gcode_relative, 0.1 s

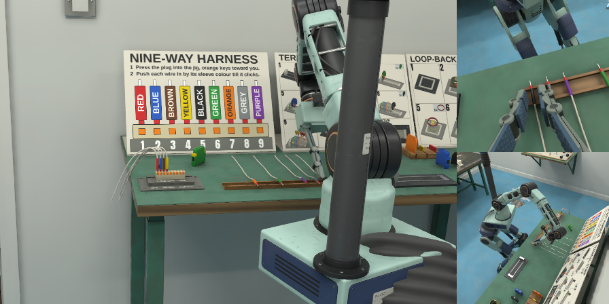R 368 -236 30, -60 22 -77, 34 94 0, 20. Base. Camera -752 818 520, 79 -54 -28, -55 -83 5

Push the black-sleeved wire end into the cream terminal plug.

G91 G1 X0.0 Y0.0 Z0.0 A0.0 B0.0 C0.0 S0.0
